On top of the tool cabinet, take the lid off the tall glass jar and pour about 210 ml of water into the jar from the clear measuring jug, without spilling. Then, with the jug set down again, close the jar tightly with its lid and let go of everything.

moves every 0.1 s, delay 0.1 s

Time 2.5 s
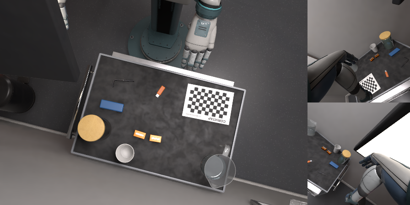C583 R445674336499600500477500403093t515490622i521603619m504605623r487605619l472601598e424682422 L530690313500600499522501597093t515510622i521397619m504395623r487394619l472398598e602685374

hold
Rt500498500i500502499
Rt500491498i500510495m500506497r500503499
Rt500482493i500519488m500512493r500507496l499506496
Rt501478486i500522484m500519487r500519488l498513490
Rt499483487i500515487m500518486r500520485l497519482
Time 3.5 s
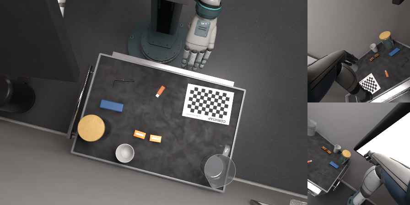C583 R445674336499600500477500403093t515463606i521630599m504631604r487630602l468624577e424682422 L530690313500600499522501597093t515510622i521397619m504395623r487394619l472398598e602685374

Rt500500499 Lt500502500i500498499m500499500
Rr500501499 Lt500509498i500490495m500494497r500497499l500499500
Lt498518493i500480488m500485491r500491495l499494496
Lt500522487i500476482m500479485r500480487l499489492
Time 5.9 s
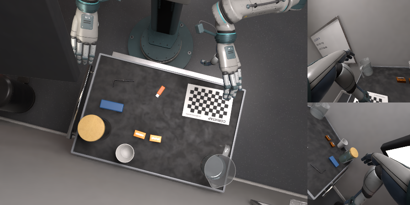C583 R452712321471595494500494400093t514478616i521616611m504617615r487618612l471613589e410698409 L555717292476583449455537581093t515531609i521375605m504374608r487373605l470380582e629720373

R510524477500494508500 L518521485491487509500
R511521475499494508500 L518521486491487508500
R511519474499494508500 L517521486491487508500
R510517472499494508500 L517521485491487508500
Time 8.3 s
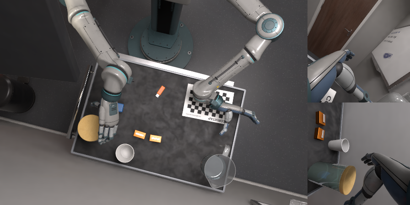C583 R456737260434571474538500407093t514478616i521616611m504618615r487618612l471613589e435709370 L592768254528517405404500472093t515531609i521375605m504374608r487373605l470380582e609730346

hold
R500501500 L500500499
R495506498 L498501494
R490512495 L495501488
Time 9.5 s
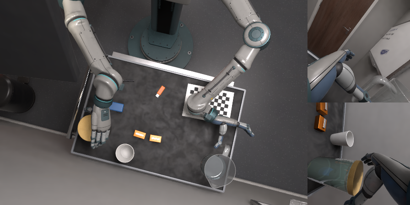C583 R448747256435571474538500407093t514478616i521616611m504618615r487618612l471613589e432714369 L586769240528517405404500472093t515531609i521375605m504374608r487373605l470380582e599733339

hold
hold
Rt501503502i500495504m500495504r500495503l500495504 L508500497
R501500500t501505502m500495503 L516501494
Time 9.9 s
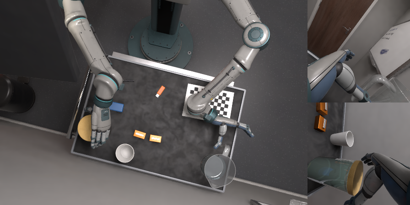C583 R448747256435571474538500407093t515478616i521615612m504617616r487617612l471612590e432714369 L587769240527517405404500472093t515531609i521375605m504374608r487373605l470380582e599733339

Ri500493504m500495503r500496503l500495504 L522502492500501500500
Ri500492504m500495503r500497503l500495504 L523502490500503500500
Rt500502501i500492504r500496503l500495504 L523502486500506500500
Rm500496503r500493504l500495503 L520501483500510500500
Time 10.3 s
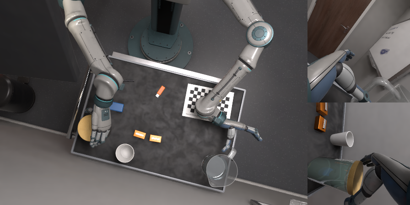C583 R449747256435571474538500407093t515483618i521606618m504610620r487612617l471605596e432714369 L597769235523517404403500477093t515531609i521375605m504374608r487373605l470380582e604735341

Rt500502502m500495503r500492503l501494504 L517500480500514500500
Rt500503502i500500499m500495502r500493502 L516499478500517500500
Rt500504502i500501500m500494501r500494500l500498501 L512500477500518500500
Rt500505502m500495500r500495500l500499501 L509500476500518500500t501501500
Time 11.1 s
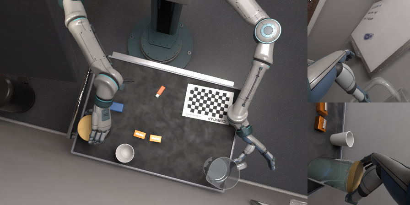C583 R449747256435571474538500407093t515492622i521606618m504604623r488596619l472596601e432714369 L605769214474517405404500527093t515533608i521375605m504374608r487373605l470380582e611741346

Rt500502500i500497501m500499500r500503500l500501500 L500499473499519500500
Rt500518502i500488504m500493501 L498499474499517500500
Rt501536500i499480505m500487501 L498499481500513500500t500498501
Rt502550496i499474505m500484502 L500499490500508500500
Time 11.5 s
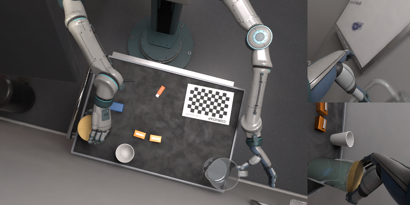C583 R449747256435571474538500407093t515494622i522604619m504603623r488598620l472597601e432714369 L604769204451517415413500550093t515532608i521375605m504374608r487373605l470380582e603746341

Rt503550495i499476504 L499492490499506499500t500499500
Rt503550494i499475504m500484501r500499500l500499500 L499491490499506499500
L506504497501504501500t501500500
L517509508
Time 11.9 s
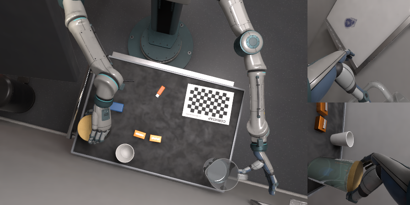C583 R448747256435571474538500407093t515495623i522603619m504603623r488598620l472596601e432713369 L604768201444517419418500557093t514531609i521375605m504374608r487373605l470380582e596752338

R500499500 L517498514500499500500
L507494515500497500500e532478515
R500498500e498503500 L498500516501496500500e525478514
L495503516501495500500e519480511
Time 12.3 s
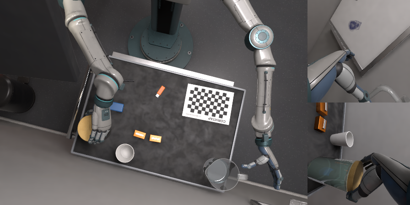C583 R449746256435571474538500407093t515496623i522604619m504604623r488597620l472596601e432714369 L608767208447517417416500554093t515531609i521375605m504374608r487373605l470380582e609745345

L495502514501495500500e515484511
R500499500t503547494m501482501e500500500 L493501515501495500500e512485510
R500498500 L485500526501491500500e516483515
R500497500 L476498536502486499500
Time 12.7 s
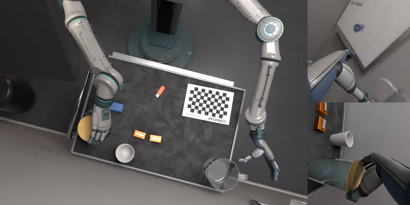C583 R449746256435571474538500407093t516496623i522604619m504604623r488597620l472596601e432714369 L605768216456518412410499545093t515531609i521375605m504374608r487373605l470380582e616738350

R500497501 L468498539503483499500
R500496501 L465498534502483500500
R500497499 L461499525502483500500
R500497499 L458498516502483499500
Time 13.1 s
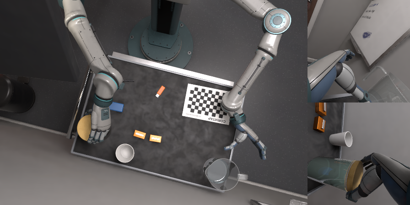C583 R449744256435571474538500407093t516496623i522604619m504604623r488597620l472596601e432714369 L591768231481522404402499520093t515531609i521375605m504374608r487373605l470380582e616732351

R500496499 L454497507502483499500
R500495500 L452497500501483499500
L453497497501484500500e443498469
L459498497501486500500
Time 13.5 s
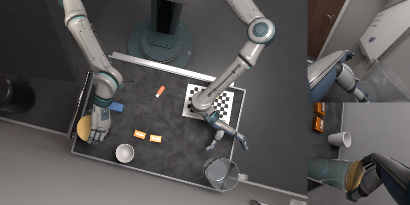C583 R449743256435571474538500407093t516496623i522604619m504604623r488597620l472596601e432713369 L573767232505525403400500494093t515531609i521375605m504374608r487373605l470380582e596728338

L468498497501489500500
L479498498501493500500
L490499500
L498500500500499500500
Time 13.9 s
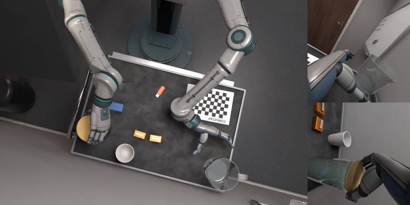C583 R448743256435571474538500407093t516496623i522604619m504604623r488597620l472596601e432713369 L564767232517526405401500483093t515531609i521375605m504374608r487373605l470380582e582729334

hold
R500500500 L500500500
R499499501 L500500499
R500495506 L502501492
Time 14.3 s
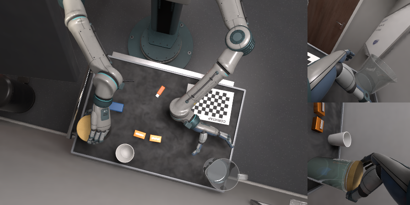C583 R449743256435571474538500407093t516496623i522604619m504604623r488597620l472596601e432713369 L564767231517526405402500483093t515531609i521375605m504374608r487373605l470380582e582729333

R502490514500499500500 L504503485
R503492525500497500500 L505504480
R503497535500496500500e472494524 L505505476
R503501544500495500500e467497529 L506506475
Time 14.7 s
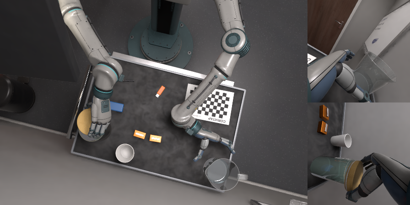C583 R450740266435571471541500409093t516496623i522604619m504604623r488597620l472596601e424710376 L566768223517526405402500482093t515531609i521375605m504374608r487373605l470380582e577735332

R501503548500494500500e466498534 L506506477
R494507549501491500500e463505539 L505505481
R484513542501489500500 L503503487
R472519527501488499500 L501501493
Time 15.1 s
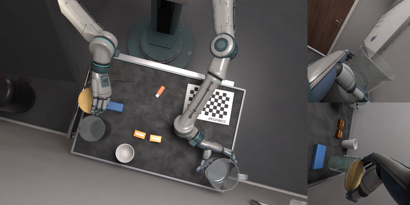C583 R447743286440570462553499415093t516496623i522604619m504604623r488597620l472596601e408712393 L568771214517526405402500482093t515531609i521375605m504374608r487373605l470380582e568742331

R462523512501488499500
R457525502501488500500
R457525498501488500500t501547494i498475505m501481501
R457524497501488500500 L501500500
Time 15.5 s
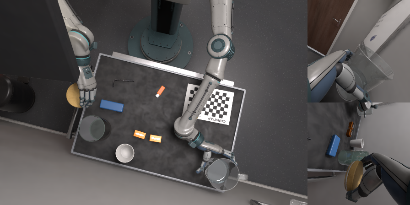C583 R430753288448571452568500427093t516496623i522604619m504604623r488597620l472596601e398723405 L568771214517526405402500483093t515531609i521375605m504374608r487373605l470380582e568742331

R459522497500489500500
R461521497500489500500
R467518497500491500500e495516508
R476513498500493500500
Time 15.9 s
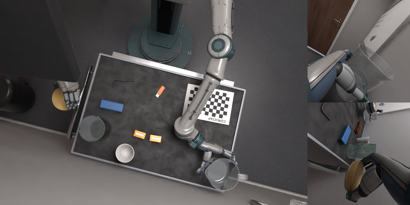C583 R414762286457571444579500438093t515496623i521604619m504603623r488597620l472596601e395730410 L568770214517526405402500483093t515531609i521375605m504374608r487373605l470380582e568742331

R485508499500496500500
R494502499499498501500
hold
R500500500
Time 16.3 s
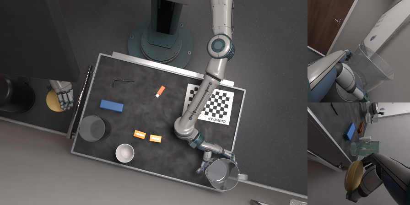C583 R410764286459570442581500442093t515496623i521604619m504603623r488597620l472596601e395732411 L569771214517526405402500483093t515531609i521375605m504374608r487373605l470380582e568742331

hold
Lt500497503i500506505m500504504r500505504l501504505
L502500501t500495506
L504500501t500496505i500506505m500505504r500505504l501505505
L504500501t500499502i500506504m500505504r500505504l501505505
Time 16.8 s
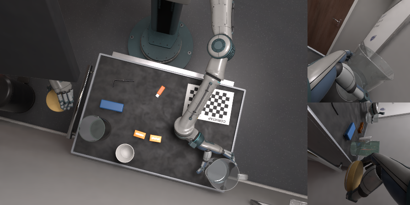C583 R410764286458570442581500441093t515496623i521604619m504603623r488597620l472596601e395732411 L569771214517526405402500483093t515529613i521380609m504378612r487378608l471384586e569742331

Lt500500499i500507505m500505504r500505504l501504504
Li500506504m500505504r500505504l501504503
Li500506503m500505503r500505504l500505504
Li500503501m500506503r500506504l500505504
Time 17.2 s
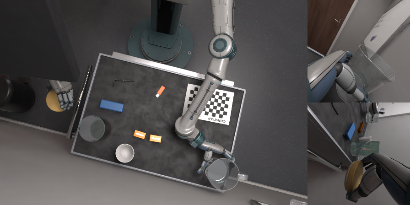C583 R410764286458570442581500442093t515496623i521604619m504603623r488597620l472596601e395732411 L569771214517526405402500483093t515530611i521387614m504384616r487384613l472389591e569741331

Li500501500m500505503r500507504l500505504
Lm500504503r500508504l500505504
Li500499500m500504503r500507503l500505503
Lm500505503r500506502l500505503
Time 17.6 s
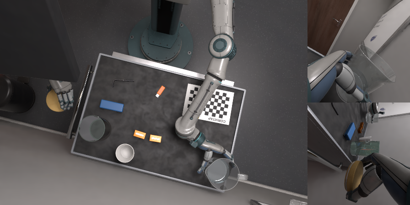C583 R410764286458570442581500442093t515496623i521604619m504603623r488597620l472596601e395732411 L569771214517526405402500483093t515530611i521388614m504390620r488392618l472396597e569741331

Lm500506502r500499500
Lt500491505i500505501m500503500r500499500l500500501
Lt501476512i500513504m500507501r500502501
Lt502462513i499520505m500513501r500507502
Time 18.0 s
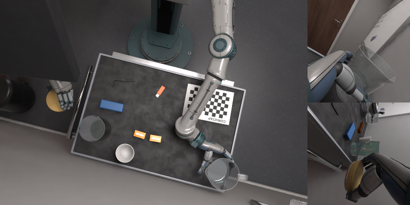C583 R410764286458570442581500442093t515496623i521604619m504603623r488597620l472596601e395732411 L570771214517526405402500482093t516522617i521392615m504393622r487393619l472399599e569741331

Lt502463510i499520505m500516502r500507502
Lt502465508i499524506m500521503r500506502l500501501
Lt501461505i499528507m500523502r500506502l500504502
Lt500459503
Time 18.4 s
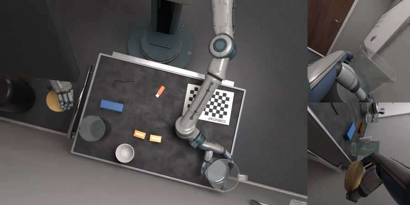C583 R410764286458570442581500442093t515496623i521604619m504603623r488597620l472596601e395732411 L570771214517526405402501482093t515519620i521394617m504396623r487397620l472400599e569742331

Lr500504501
hold
hold
L500491501
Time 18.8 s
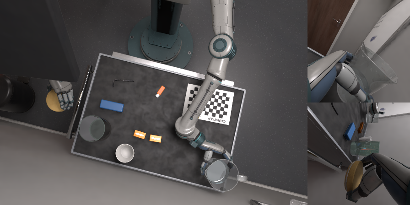C583 R410764286458570442581500442093t515496623i521604619m504603623r488597620l472596601e395732411 L570771214517526405402501482093t515517620i521393617m504396623r487398620l472403600e569742331

L500481502t500461503r501505501
L501471503
L500465505
L500462506t500463503i500530506m502522501r501507502
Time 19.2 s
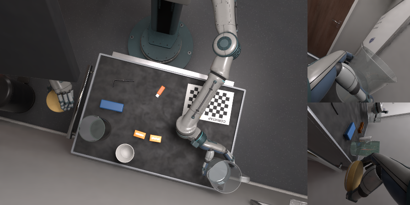C583 R410764285458570442581500442093t515496623i521604619m504603623r488597620l472596601e395732411 L570760215517526405402500483093t515517620i521392617m503396623r487397620l472403600e573735331

L499463505
L497465506t499464503
L493468508500501500500
L482473513500503500500
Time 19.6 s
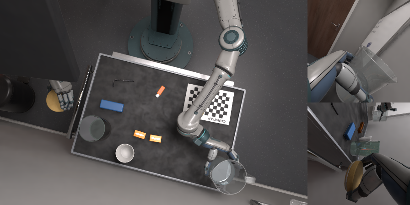C583 R410765285458570442581500442093t515496623i521604619m504603623r488597620l472596601e395732411 L568746218516526405401500483093t514517620i521392617m503396623r487397620l472403600e576726333

L471481519499504500500e504487503
L462491522499505500500
L458497522500505500500m502523501r501509502
L456500522500505500500
